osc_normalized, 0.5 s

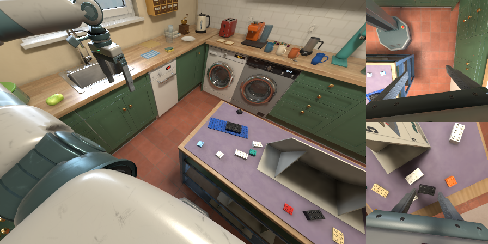R 544 -746 930, -1 1 -100, 71 -70 -1, 74. L 401 542 1204, 0 0 -100, 0 100 0, 128. Base. Camera 121 39 1534, 54 32 -78, 51 -86 0

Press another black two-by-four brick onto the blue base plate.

[0.001, 0.002, 0.001, 0.000, 0.000, 0.000, -0.16, -0.004, -0.001, 0.002, 0.000, 0.000, 0.000, -1.00, 0.000, 0.000, 0.000]
